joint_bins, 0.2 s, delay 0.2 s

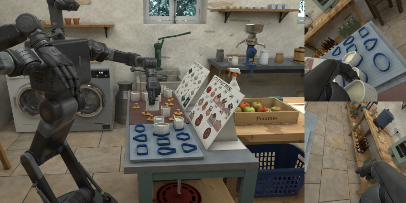R joints 138 84 -107 123 -93 84 -141, 370 -360 362, 0 0 -100, 100 0 0, 96, tips 15 -12 123, 21 106 124, 4 106 125, -13 107 122, -28 104 102. L joints 42 68 -47 120 80 -59 -10, 393 238 138, 0 1 -100, -61 79 1, 41, tips 15 -18 124, 24 -73 125, 7 -74 126, -10 -43 56, -22 -42 51. Torso joints 379. Base. Camera 1005 -965 587, -42 85 -32, 89 45 0

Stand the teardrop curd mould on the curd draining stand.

128 128 128 128 128 128 128 255 128 128 128 128 128 128 128 128 128 128 128 128 128 128 128 142 96 120 110 109 115 145 69 128 128 128 128 128 128 128 128 128 128 128 128 128 128 128 128 128 128 128
